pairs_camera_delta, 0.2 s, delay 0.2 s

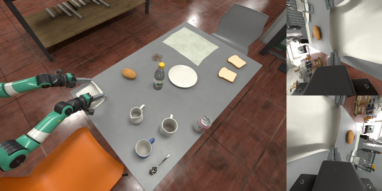R -246 0 855, 50 -26 83, 44 -75 -50, 1. L -346 -96 909, 68 -8 73, -44 75 50, 2. Base. Camera 1516, 2 -51 -86

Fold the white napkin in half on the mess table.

R: position x=-37 y=+29 z=-16 grip=-1 | L: position x=-37 y=+30 z=-16 grip=-2 | base forward=+0 left=+0 turn_left=+0.0
